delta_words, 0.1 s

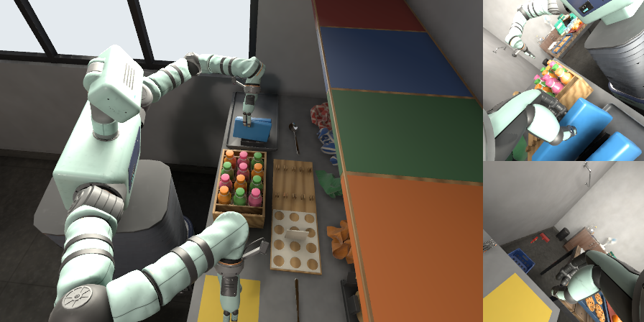R -16 703 125, -1 99 -14, -8 -14 -99, 11, tips 13 27 105, 18 51 105, 3 52 105. L 28 733 802, 0 100 0, 9 0 100, 14, tips 13 -25 104, 18 -52 105, 3 -52 105. Base. Camera 1645, 1 77 63, 100 -1 0

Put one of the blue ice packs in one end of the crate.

R right 0 close 1t500500500i500500499 L up 2 tipaway 0 close 14t504472488i498518492m501511495 B500500500
